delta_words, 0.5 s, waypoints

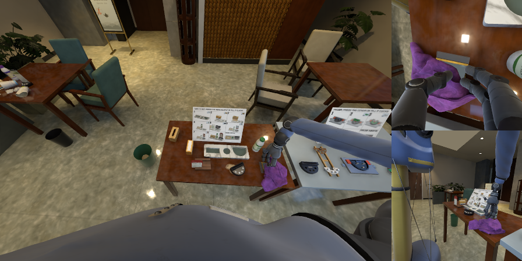R 530 928 393, 0 98 -22, 3 22 98, 21, tips 0 -21 177, 15 27 181, -15 19 178. Base. Camera 1742, -1 80 60, 100 1 0

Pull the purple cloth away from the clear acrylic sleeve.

R up 20 near 1 tipaway 0 close 2t500500500i500499500m500498500 B500500500
